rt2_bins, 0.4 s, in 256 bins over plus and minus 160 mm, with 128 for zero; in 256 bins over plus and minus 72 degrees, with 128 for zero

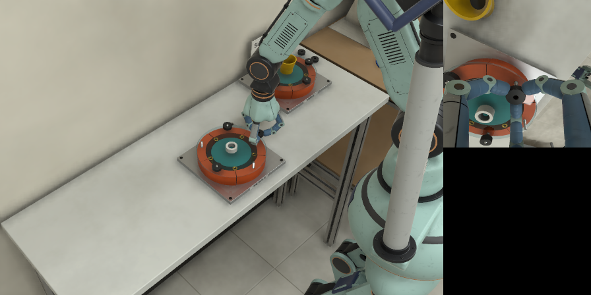R 361 63 907, 0 0 -100, -97 23 0, 21, tips 0 -20 131, 16 7 132, -17 8 132. Base. Camera -186 945 1932, 42 -55 -72, -79 -61 1

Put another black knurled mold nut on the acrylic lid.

0 128 129 128 128 128 128 244 128 128 128 128 128 128 128 128 128 128 128 128
